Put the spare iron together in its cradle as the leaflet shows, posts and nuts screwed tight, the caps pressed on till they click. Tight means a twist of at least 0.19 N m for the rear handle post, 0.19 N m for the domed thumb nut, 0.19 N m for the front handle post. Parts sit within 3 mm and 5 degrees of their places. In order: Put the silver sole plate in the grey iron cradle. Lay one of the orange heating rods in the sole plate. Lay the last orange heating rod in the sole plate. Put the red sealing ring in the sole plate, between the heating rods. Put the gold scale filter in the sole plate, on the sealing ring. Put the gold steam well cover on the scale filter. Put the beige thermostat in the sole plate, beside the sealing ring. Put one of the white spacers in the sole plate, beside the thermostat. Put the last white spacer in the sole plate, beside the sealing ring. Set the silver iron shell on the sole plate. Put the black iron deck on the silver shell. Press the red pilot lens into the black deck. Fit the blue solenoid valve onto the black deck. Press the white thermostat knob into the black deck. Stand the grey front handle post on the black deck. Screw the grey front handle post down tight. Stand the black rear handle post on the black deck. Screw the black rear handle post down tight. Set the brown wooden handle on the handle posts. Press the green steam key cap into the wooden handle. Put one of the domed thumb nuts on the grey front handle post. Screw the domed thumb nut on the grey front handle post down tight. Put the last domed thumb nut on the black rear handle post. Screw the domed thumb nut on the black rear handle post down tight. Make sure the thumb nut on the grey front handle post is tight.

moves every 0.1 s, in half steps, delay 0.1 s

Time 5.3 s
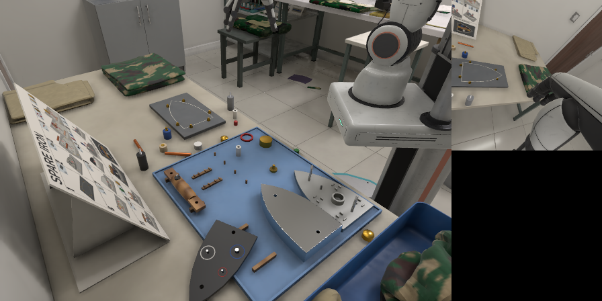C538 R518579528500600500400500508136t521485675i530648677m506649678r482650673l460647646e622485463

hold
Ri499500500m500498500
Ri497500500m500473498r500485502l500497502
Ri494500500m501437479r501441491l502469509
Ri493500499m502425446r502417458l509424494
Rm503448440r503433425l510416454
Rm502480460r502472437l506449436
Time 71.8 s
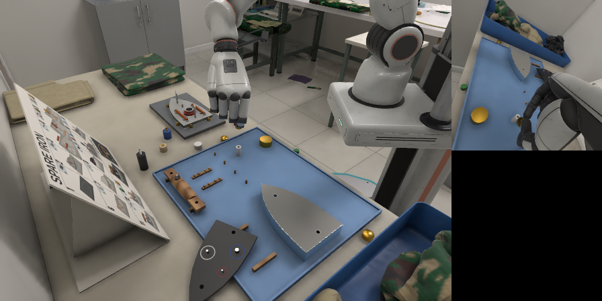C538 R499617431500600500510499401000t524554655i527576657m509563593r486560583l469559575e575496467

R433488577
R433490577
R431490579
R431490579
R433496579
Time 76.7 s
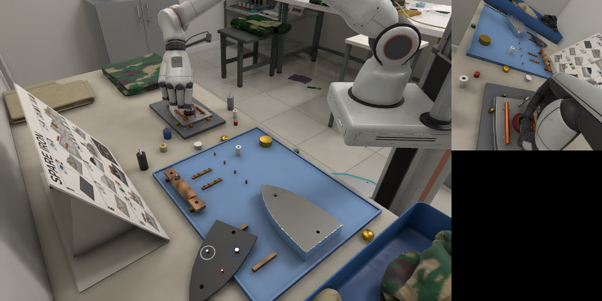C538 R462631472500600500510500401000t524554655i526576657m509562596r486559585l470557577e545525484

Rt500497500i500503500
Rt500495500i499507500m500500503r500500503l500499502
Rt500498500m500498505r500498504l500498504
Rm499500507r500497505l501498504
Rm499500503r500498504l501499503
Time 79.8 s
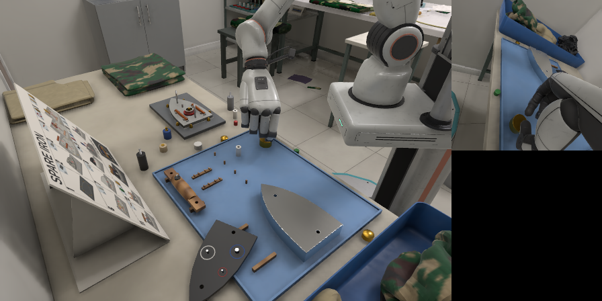C538 R524631431500600500510500400002t524550655i525584657m509562605r486557594l470555585e585491466

R502504502t501490500i499510500
R502504500t500486500i498514499
R502504500
R502506502
R500508502
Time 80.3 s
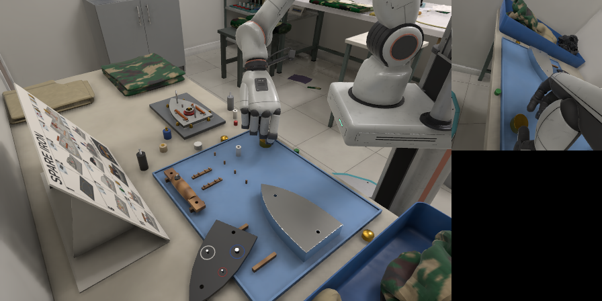C538 R524633431500600500510500401023t524536655i524598656m509562605r486557594l470555585e584492466

R500510500
R500510500
R502510502
R502510502
R502508500
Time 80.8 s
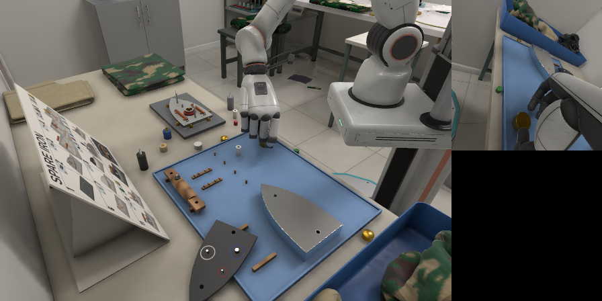C538 R524636431500600500510500400024t524535655i524599656m509562605r486557594l470555585e581493466

R502504500
R502502500
hold
hold
hold
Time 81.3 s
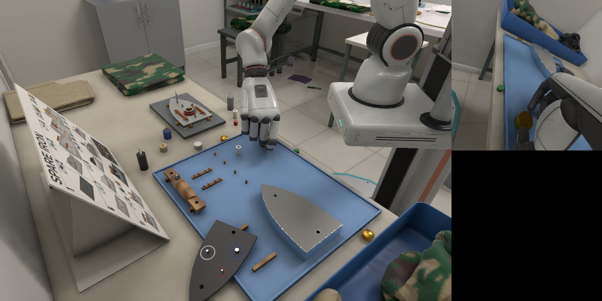C538 R524637431500600500510500401024t524535655i524599656m509562605r486557594l470555585e580493466

Rt501509499i501495500
hold
Rt500502500i501495500
Ri500499500
Rt500500499i500497499m500500498r500500498l501501498
Rt500502499m500500495r500500496l501501496
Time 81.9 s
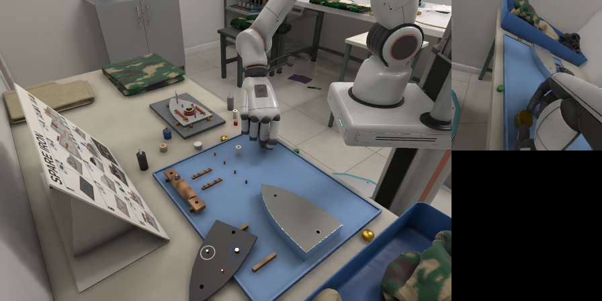C538 R524637431500600500510500400018t524539655i524595657m509562605r486557594l470555585e580493466

Rt500503499i500496499r500500496
Rt500503499m500500495r500500496l500500496
Rm500500496r499501496l500501497
Rt500503499
Rl500501499
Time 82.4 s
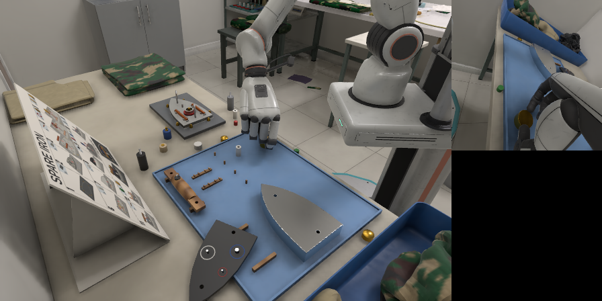C538 R524637431500600500510500401016t524540654i524594656m509562598r486558587l470557579e581493466

R500486502m500500499r500501499
R496460504
R483438513t500503500i500497499
R461430528
R440436541
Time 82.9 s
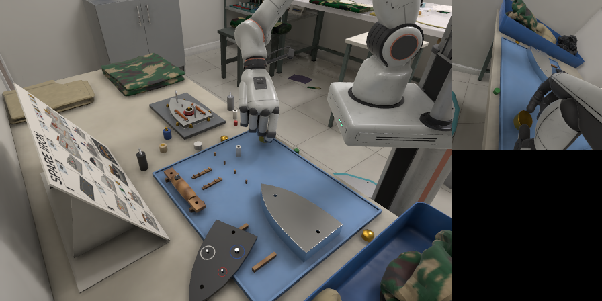C538 R521628433499600500510500401015t524541654i524593656m509562596r486559586l469558578e586491467

R426450551i501496499
R415464558
R411476560
R411482560t501505498i501495498m500500499r500500499l501500499
R413484560m500500498r500501498l501500498
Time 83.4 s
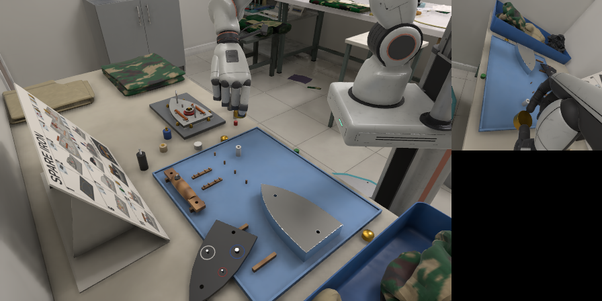C538 R500617447500600500510500401015t524541655i525593657m509562596r486559586l469557578e574496473

R413484560t501506498i501494498m500501497r500501497l500501497
R413486560
R413490558t501507498i501493497m500501497r499501497l500501498
R413498558
R417514557m500501497r500501497l500501498
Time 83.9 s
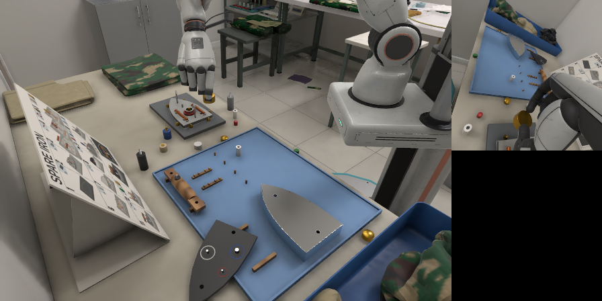C538 R475613464501600500510499401016t525541655i525593657m509563592r485560582l469559574e557510480

R430538547
R451552534
R477552515
R496536504
R502516498
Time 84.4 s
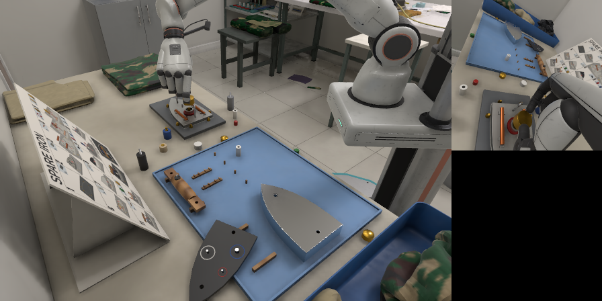C538 R461624473501600500510500401016t525541655i525593657m509564590r486561580l468560573e546524484

hold
hold
hold
R500500498
R500504496
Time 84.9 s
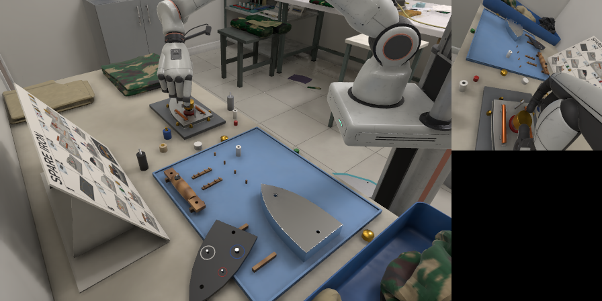C538 R461626473500600500510500400016t525541655i525593657m509564590r486561580l468560573e546523484

R500508496
R500508498
R500508498
R502506500
hold
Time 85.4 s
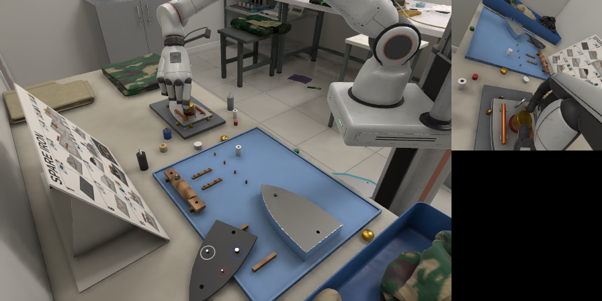C538 R461628472500600500510500401016t525541655i525593657m509564590r486561580l468560573e545525484

R502502502
R502504500
hold
R502504500
R502510500
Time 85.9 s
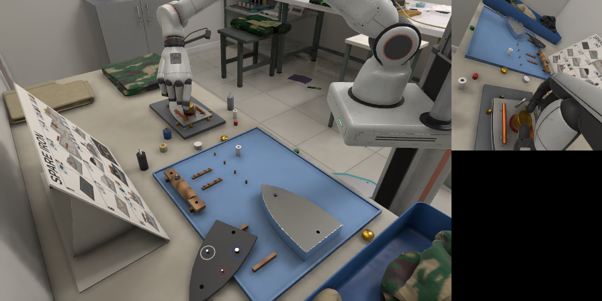C538 R461629472500600500510500400016t525541654i524593657m509564590r486561580l468560573e545525484

R504514500
R502496500
hold
R502498500
hold
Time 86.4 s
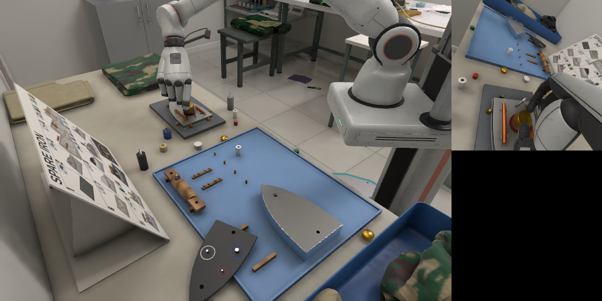C538 R461629472500600500510500401016t525542654i524593657m509564590r486561580l468560573e545525484

Rt499506498i501492496m500500499
hold
hold
R502496500
R502494500
R504494500
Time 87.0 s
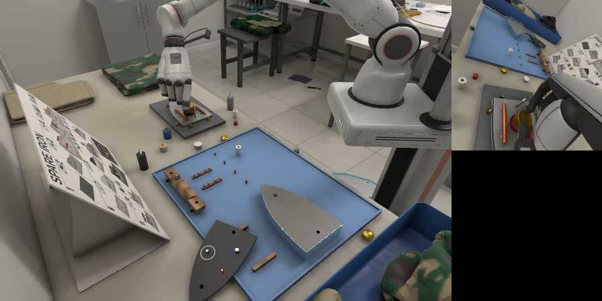C538 R461629472500600500510500401016t525541654i524593657m509564589r486561580l468560573e545525484

R504496502
R502500502
R502502500
R502502500
R502502500
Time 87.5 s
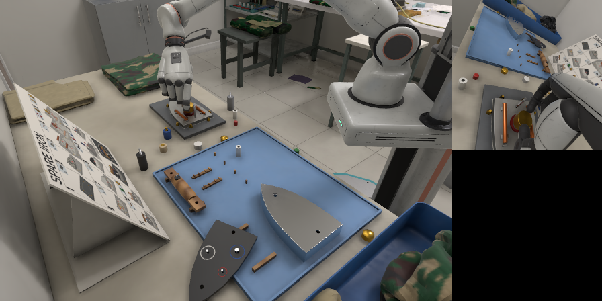C538 R461629472500600500510500401016t524541654i524593656m509564589r486561580l468560573e545525484

R502502500
R502502500
R502506500
R502508500
R502506500
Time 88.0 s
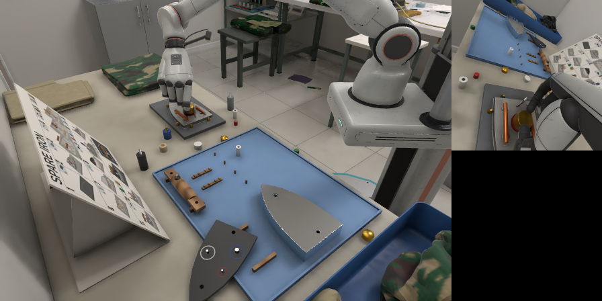C538 R461630472500600500510500400016t524541654i524592656m509564589r486561580l468560573e545525484

hold
R500506500
hold
R502498500
R500498500
hold
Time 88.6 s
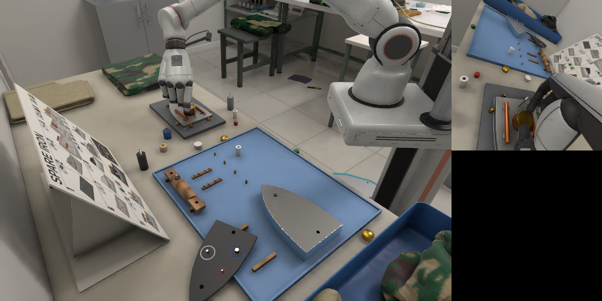C538 R461631473500600500510500401017t524540655i525592655m509564589r486561580l468560573e545525484

hold
hold
hold
R502498500
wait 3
Rt500507498i501495499
Rt500503499i500498499
Rt500499500i500501500
hold
Rt500497500i500502500
hold
hold
Ri500501500m500499505r500499502l501498503
Ri500501501m500498510r500495505l500498504
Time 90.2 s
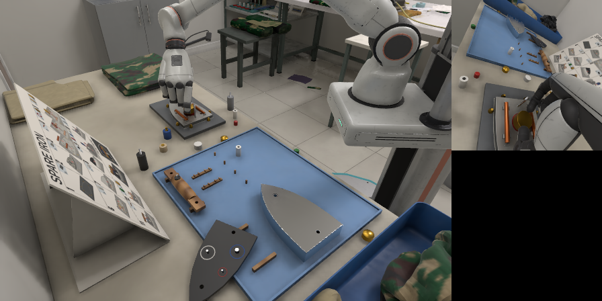C538 R461630472500600500510500401020t524537655i524594656m509564589r486561580l469560573e545525484

R500482500i500501501m500497511r500498508l501497508
R500464500m500500508r500499506l501499505
R500468500m500500506r500500504l500501504
R502488500r500500503l500500502
Ri500501500m500500503r500500503l500500502
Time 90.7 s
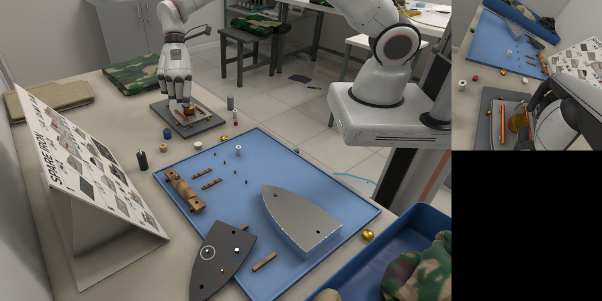C538 R461625473500600500510500401020t524537655i524595656m509562604r486557589l469557581e546523484

R502498500r500500503
Ri499501500r500500503l501500502
Rt500498503i499504505l501499501
Rt500487515i497518517l501499501
Rt500468521i497536520l501499501
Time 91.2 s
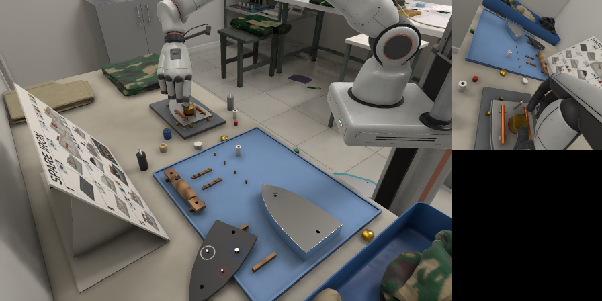C538 R461625472500600500510500401029t524533661i522604666m509562605r486557593l470556584e546523484

Rt499460516i499541512
Rt499464504i501530501
Rt497480499
Rt498491498
hold
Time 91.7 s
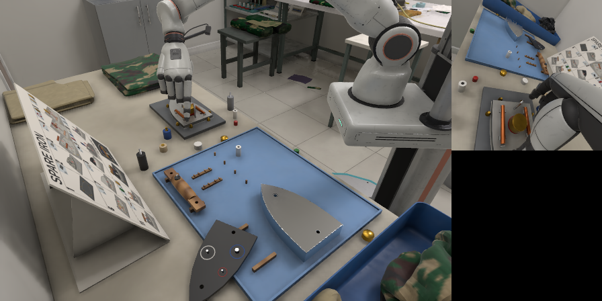C538 R461625472500600500510500401099t522485675i522648676m509562605r486557594l470556585e546523484

hold
hold
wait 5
R502476498t500506502i500494502
R500452492t500512501i500486502
R489448466500504500500t500515501i500483501
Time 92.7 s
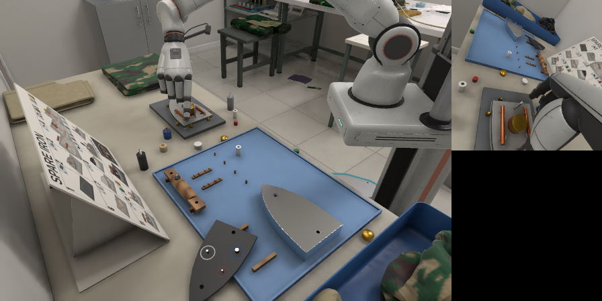C538 R461622472500600500510500400094t521488676i522645677m509562605r486557594l470555585e547521483

R479462437500508500500t500511500i500488500
R473478419500508500500t500510500i500490500
R472490413500508500500t500512500i500488500
R472502411500510500500t500511500i500488500
R474508411500510502500t500510500i500488500
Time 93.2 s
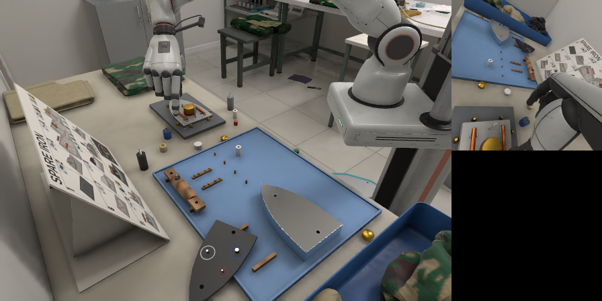C538 R454615453501600501503501400061t521509677i522621678m509562605r486557594l470555585e545522474

R474514413500508504500t500510500i500488500
R476522417498508504500t500509500i500488500
R479534427498510502500t500509500i500488500
R482546443498508502500t500510500i500488500
R489544468498506504500t500510500i499495500
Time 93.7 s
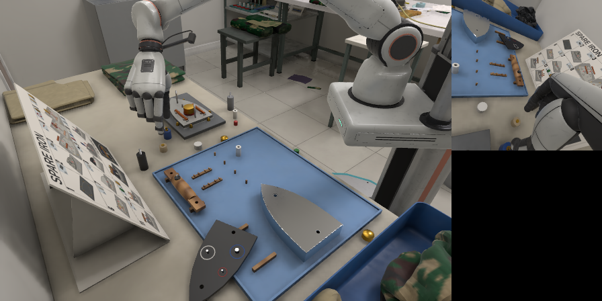C538 R447622431502600501494501400036t521524677i522601678m509562605r486557594l470555585e541528466

R497538486t500511500i499495500
R502522498t500500499
Rt500503499i501492499m500500498r500500498l500500499
Rt500504500i500498500m499500500r499500500l500500501
Rt500504500m500500501r500500501l500500501
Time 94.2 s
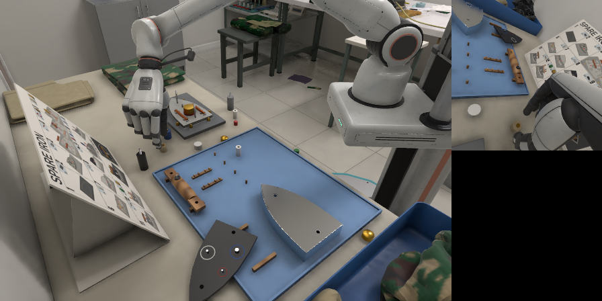C538 R446629427500600500492500400022t521533676i522592678m509562604r486557593l470556584e540529465

Rt500504500r500500501
Ri500497499m501500500l500500499
Ri500500499m499500500
R502498504i500501500m499500500
Rl501500500
hold
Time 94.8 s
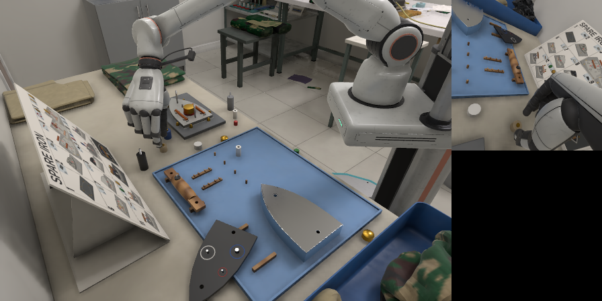C538 R446629428500600500492500400018t522539676i522594678m509562605r486557594l470556584e541529465

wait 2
R502502500
R504506502
R504510502
R502508502
R502508500
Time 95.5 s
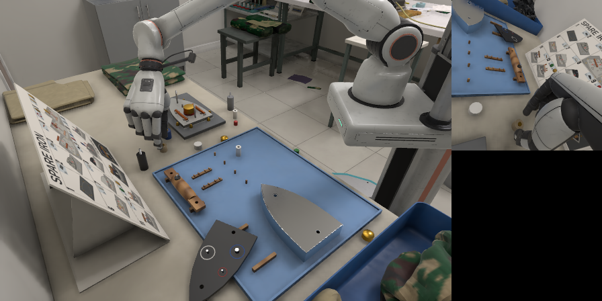C538 R446631428500600500492500400018t522539676i522594678m509562605r486557594l470556584e540530465

R502508500
R502510502
R502508502
R502508502
R502510502
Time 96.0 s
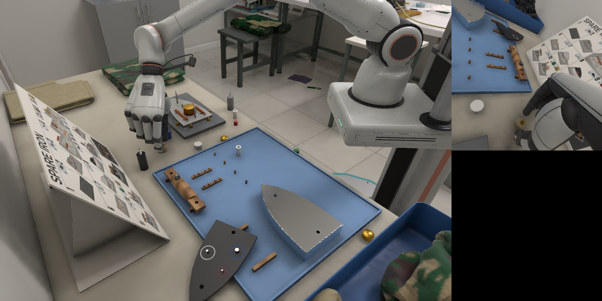C538 R446634428500600500493500400018t522539676i522594678m509562605r486557594l470556584e539531465

R502510502
R502508500
R502504500
hold
hold
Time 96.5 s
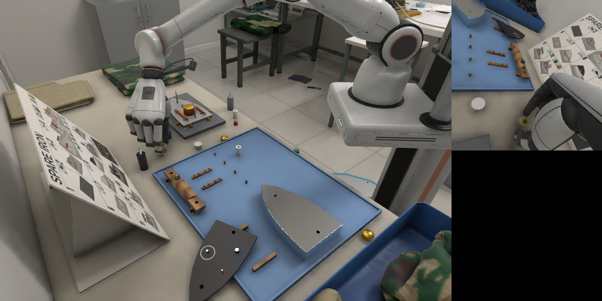C538 R446636428500600500492500400018t522539676i522594678m509562605r486557594l470556584e539532465

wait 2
Rt500504500i500495500
hold
Rt500504500i500495500
Rt500503500i500495500
Rt499503500i500495500
Rt499503500i500494500
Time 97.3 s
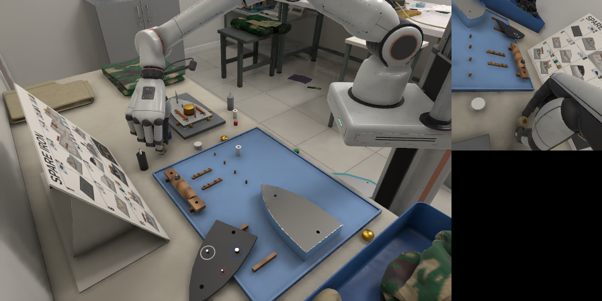C538 R446636428500600500492500400009t522544676i522587679m509562605r486557594l470556584e539532465

Rt500501500i500497499
Rt501506498i501493497m500500498r500501498l500500498
Rt502511497i502490496m500500495r500500496l500500496
Rt501513497i501489497r500500496l501501496
Rm500500495r500500496l501501496
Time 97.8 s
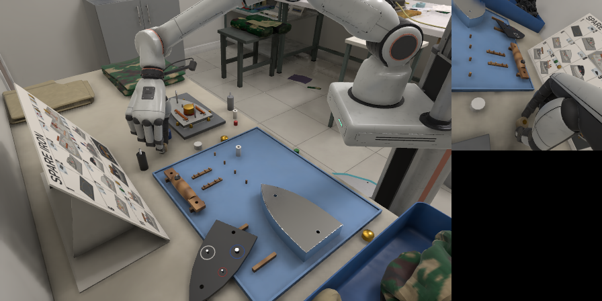C538 R446636428500600500492500400007t522545676i523585678m509562601r486557590l470556581e539532465

Rt501512497m500500496r500500496l501501497
Ri502489496m500500496r500500496l500501497
Rm500500496r500501496l500501497
Rm500500496r500501496l500501497
R502486504m500500496r500501496l500501497
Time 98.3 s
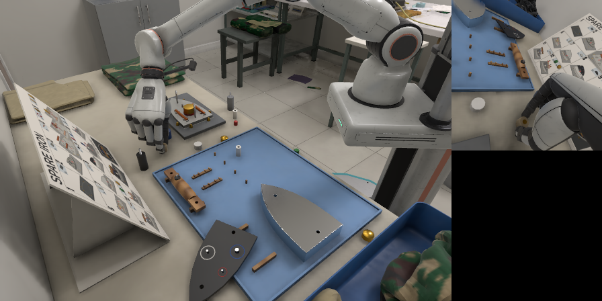C538 R446636428500600500492500400007t522545676i523585678m509563595r486558584l470558576e539532465

R502460506500502500500m500500496r499501497l500501497
R505438522500504500500m500500496r499501497
R510432552500506500500
R515438579500506500500m500501498r500502499l500501499
R516452595500508498500
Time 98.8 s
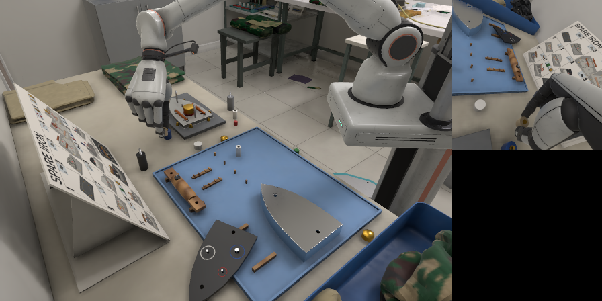C538 R448622438499600500488500401008t522545676i523585678m509563590r486559580l469559572e544523470

R518466601500508498500
R520476603500508498500
R520482605500508498500
R519492607500508498500
R518502603500508498500
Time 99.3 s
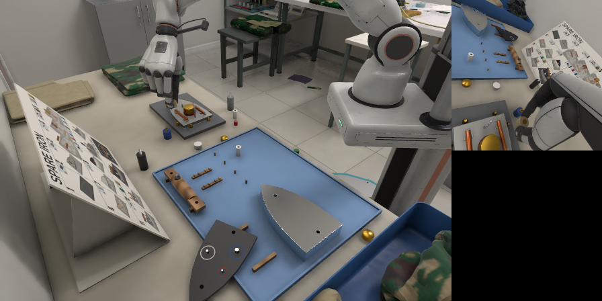C538 R453616466499600500480499402008t522545676i523585678m509564589r486560580l469560572e550518481

R516518597502508498500
R513534577502506498500
R508544542
R505536514502502500500
R504518502
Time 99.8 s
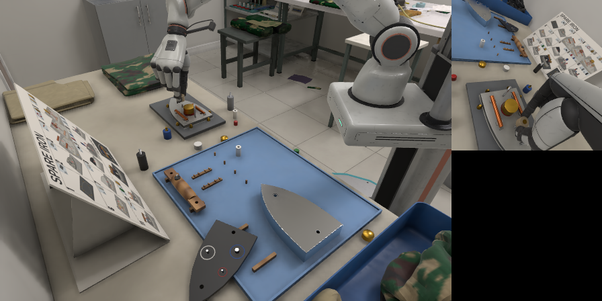C538 R455625483500600500476500403008t522545676i523585678m509564589r486560580l469560572e549521489

hold
hold
hold
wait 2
R500498498
hold
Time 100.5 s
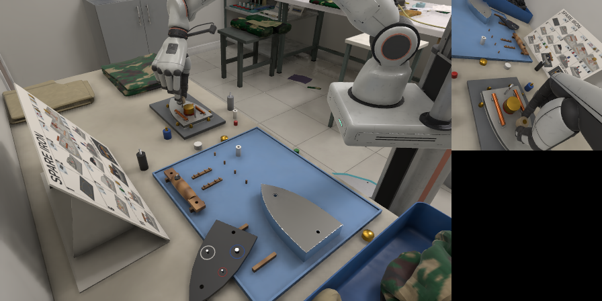C538 R455625483500600500475500403008t522545676i523585678m509564589r486560580l469560572e549521488

R502498498
hold
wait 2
R502502500
R502506500
R502506502
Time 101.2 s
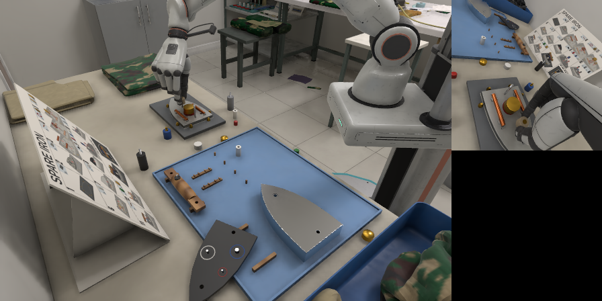C538 R455626482500600500475500403008t522545676i523585678m509564589r486560580l469560572e549521488

R502504502
R502502500
R502502500
R502504500
R502504500
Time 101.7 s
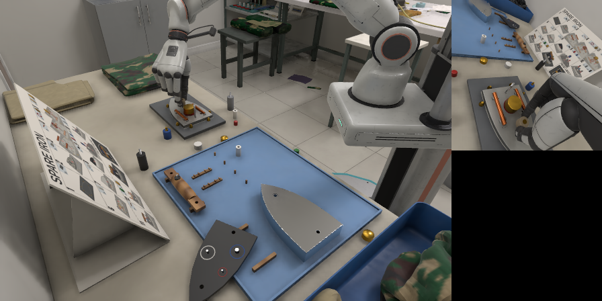C538 R455627483500600500475500403008t522545676i523585678m509564589r486560580l469560572e549522489

R502506500
R502506500
R502506500
R502504500
hold
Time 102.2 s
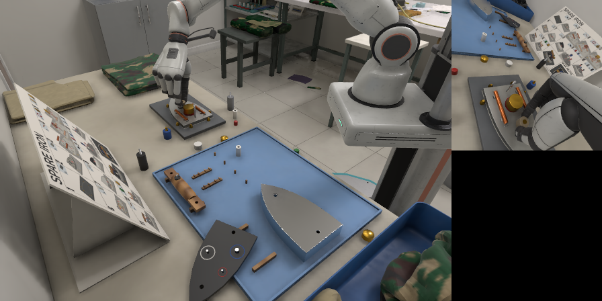C538 R455629483500600500475500403008t522545676i523585678m509564589r486560580l469560572e548522489

R502502500
hold
R502504500
R502504500
R502506500
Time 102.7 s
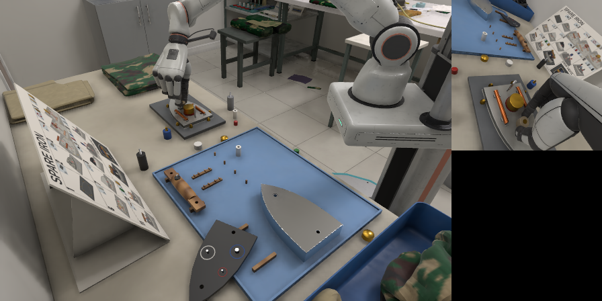C538 R455630483500600500475500403008t522545676i523585678m509564589r486560580l469560572e548523489

hold
R502498500
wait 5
Rt501510497i501491498r499501499
Rt500504499i500496499r500501500
Rt500499500i500500499r500499500
Rt500499500i500501500r500499500
Rt500498500i500502500
Rt500498500i500502500
Rt500498500
Rt500499500i499502500m500499502r500500502l500499502
R502496498i499502500m500500503r500499502l501496504
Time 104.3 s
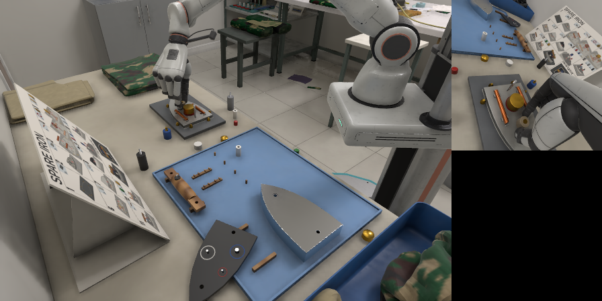C538 R455630483500600500475500403013t521542676i522589678m509563590r486560580l468560572e548523489

R504474496i499502500m500499510r500498508l500499506
R506448494m500499507r500499506l501498508
R523438473i500501500m500497507r500499504
R544444446500500498500m500498505r500500503l501498504
R557456426m500499505r500500503l501500502
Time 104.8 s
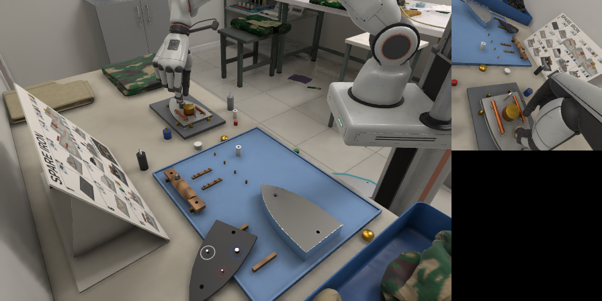C538 R460618476500600500475500403013t521542676i522592678m509560601r486557588l469556582e555513485

R562472419r500500503l501500502
R564486417m500501502r500500503l501500502
R566490415m499501502r500500503
R566492415m499502502
R566494415
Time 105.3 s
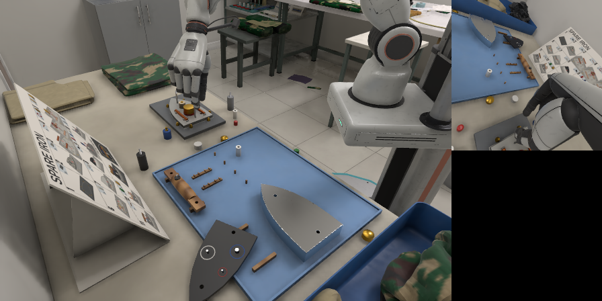C538 R477614453500600501475501403014t521542676i522592678m509561604r486558593l470556585e570499474

R566496417m500501501
R564496417
R564500417
R566506417
R561518423
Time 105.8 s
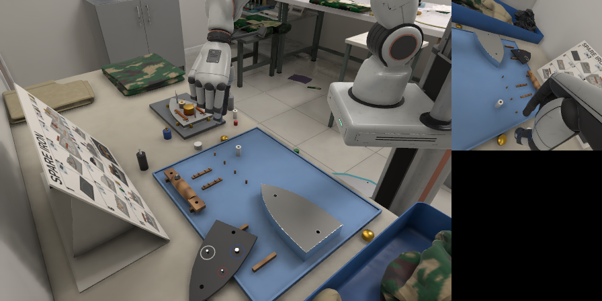C538 R495614429500600501475501403014t521542676i522592678m509562605r486558593l470556585e583492466

R555532430
R538540454
R521542477
R506528494
R502510500
